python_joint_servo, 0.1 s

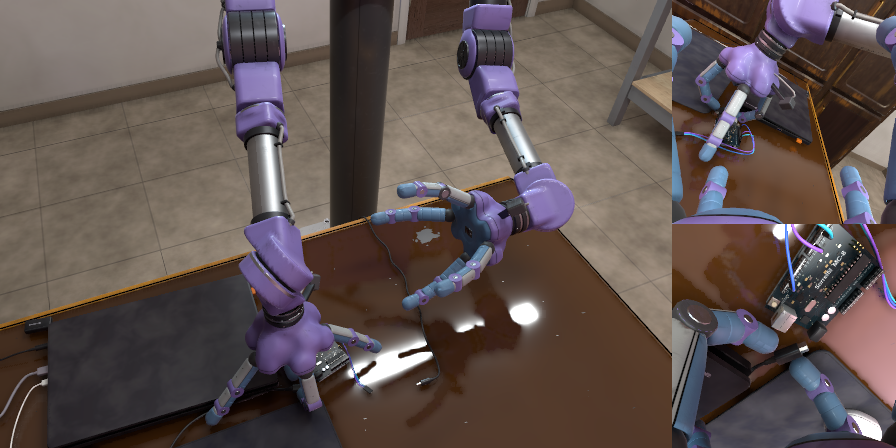R joints 60 3 15 28 -79 4, 794 -286 4, 14 5 -99, 96 24 15, 22, tips 0 -21 163, 146 0 158, 0 21 163, -146 0 157. L joints 28 -7 57 -122 90 -136, 689 -81 187, 19 -98 0, -26 -5 97, 195, tips 0 110 179, 110 0 179, 0 -110 179, -110 0 179. Camera 1271 -327 904, -67 14 -73, 20 98 1
right.servo_j([1.055, 0.056, 0.254, 0.489, -1.381, 0.065])
right.gripper.move(0.022)
right.move_thumb(0.000, -0.021, 0.163)
right.move_index(0.146, 0.000, 0.158)
right.move_middle(0.000, 0.021, 0.163)
right.move_ring(-0.146, 0.000, 0.157)
left.servo_j([0.495, -0.126, 1.003, -2.127, 1.565, -2.366])
left.gripper.move(0.195)
left.move_thumb(0.000, 0.110, 0.179)
left.move_index(0.110, 0.000, 0.179)
left.move_middle(0.000, -0.110, 0.179)
left.move_ring(-0.110, 0.000, 0.179)

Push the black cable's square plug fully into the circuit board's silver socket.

right.servo_j([1.060, 0.055, 0.236, 0.482, -1.365, 0.059])
right.gripper.move(0.023)
right.move_index(0.146, 0.000, 0.157)
right.move_middle(0.000, 0.022, 0.163)
right.move_ring(-0.147, 0.000, 0.157)
left.servo_j([0.496, -0.126, 1.003, -2.127, 1.565, -2.367])
